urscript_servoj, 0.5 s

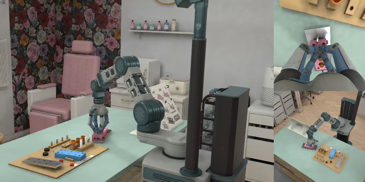R joints 1 18 32 94 0 54 11, 624 -149 905, 0 0 -100, 86 -51 0, 11, tips 0 -13 157, 15 0 157, 0 17 158, -15 0 157. Torso joints 592. Base. Camera -502 1385 1522, 49 -85 -20, -86 -50 3
servoj([0.0260, 0.3205, 0.5656, 1.6376, 0.0022, 0.9387, 0.1905])
rq_move(238)
set_thumb([0.000, -0.013, 0.157])
set_index([0.015, 0.000, 0.157])
set_middle([0.000, 0.017, 0.158])
set_ring([-0.015, 0.000, 0.157])
set_torso([0.592])
set_base([0.000, 0.000, 0.0000])

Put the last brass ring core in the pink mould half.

servoj([0.0260, 0.3207, 0.5658, 1.6373, 0.0001, 0.9379, 0.1916])
rq_move(212)
set_thumb([0.000, -0.024, 0.158])
set_index([0.024, 0.000, 0.158])
set_middle([0.000, 0.024, 0.157])
set_ring([-0.024, 0.000, 0.157])
